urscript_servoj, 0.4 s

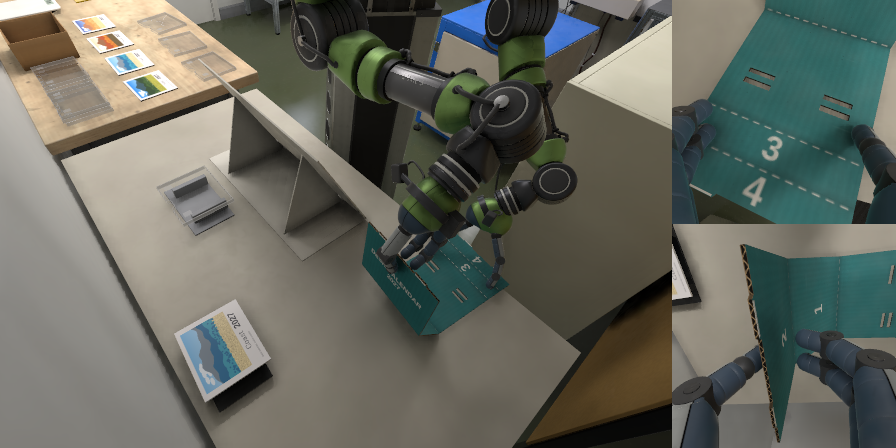R joints -28 8 92 -51 -101 -94, 505 -115 207, 7 -16 -99, -38 91 -17, 20, tips 0 -19 144, 12 18 145, -12 18 145. L joints 3 -5 68 52 -82 4, 422 81 21, 48 -48 -74, -75 -66 -6, 119, tips 0 68 145, 12 -67 146, -12 -67 147. Torso joints 836. Base. Camera 771 -284 654, -61 14 -78, 17 98 5
servoj([-0.4898, 0.1468, 1.5992, -0.8821, -1.7566, -1.6435]) # right
rq_move(214) # right
set_thumb([0.000, -0.019, 0.144]) # right
set_index([0.012, 0.018, 0.145]) # right
set_middle([-0.012, 0.018, 0.145]) # right
servoj([0.0472, -0.0928, 1.1796, 0.9159, -1.4250, 0.0682]) # left
rq_move(15) # left
set_thumb([0.000, 0.068, 0.145]) # left
set_index([0.012, -0.067, 0.146]) # left
set_middle([-0.012, -0.067, 0.147]) # left
set_torso([0.836])
set_base([0.000, 0.000, 0.0000])

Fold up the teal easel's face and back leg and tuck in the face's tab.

servoj([-0.1676, 0.1762, 1.6078, -0.6880, -1.5860, -1.8813]) # right
rq_move(85) # right
set_thumb([0.000, -0.051, 0.146]) # right
set_index([0.012, 0.049, 0.147]) # right
set_middle([-0.012, 0.049, 0.147]) # right
servoj([0.0360, -0.0860, 1.1498, 0.9107, -1.3980, 0.0598]) # left
rq_move(18) # left
set_thumb([0.000, 0.068, 0.146]) # left
set_index([0.012, -0.068, 0.147]) # left
set_middle([-0.012, -0.066, 0.148]) # left
set_torso([0.835])
